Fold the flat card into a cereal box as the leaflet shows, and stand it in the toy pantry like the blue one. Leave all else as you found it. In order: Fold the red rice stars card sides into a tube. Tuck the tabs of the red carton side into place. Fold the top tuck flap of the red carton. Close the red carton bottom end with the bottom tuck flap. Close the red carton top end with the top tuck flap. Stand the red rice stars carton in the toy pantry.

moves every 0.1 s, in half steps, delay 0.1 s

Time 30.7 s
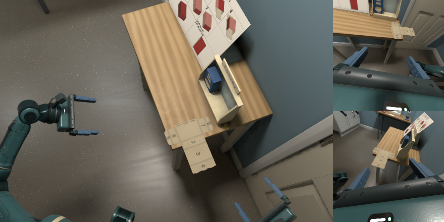C570 R569726273457542580571461558110e574769195 L442739337583555511514499401110e359743275

hold
R500496500 L500496500
R500484500e500484500 L500484500e500484500
R500468500e498468499 L500468500e500468500
R500456500e500456500 L500456500e500456500
R500448500e505452503 L500448500e499452502
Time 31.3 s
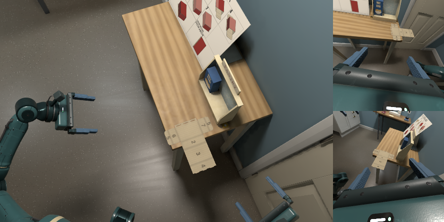C570 R569721273457542580571461558110e574765195 L441734337583555511514499401110e359739275

R500450500e505452503 L500450500e499454502
R500456500e502456501 L500456500e500458500
R500460500e500460500 L500460500e500460500
R500460500e500460500 L500462500e500460500
R500462500e500462500 L500462500e500462500
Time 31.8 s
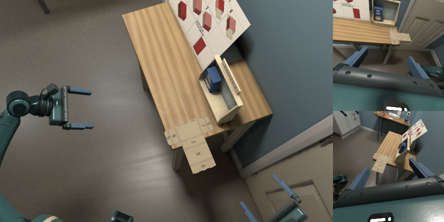C570 R569708273457542580571461558110e575752196 L441721337583555511514499401110e359727275

R500464500e498462499 L500462500e500462500
R500468500e495464497 L500466500e501464498
R500476500e492472494 L500476500e501470496
hold
hold
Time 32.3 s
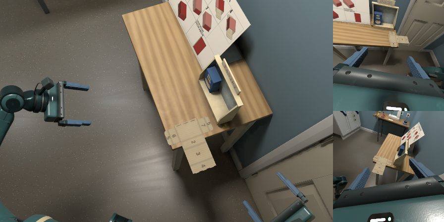C570 R569700273457542580571461558110e574743195 L441713337583555511514499401110e359717275

hold
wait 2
R500498500
B500502499
B501505497
B502508494
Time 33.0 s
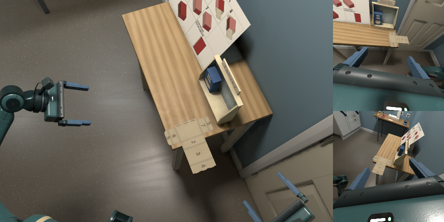C570 R568700273457542580571461558110e573742195 L441713338583555511514499401110e359717276

B503511492
B504514490
B505518488
B505521486
B506523484
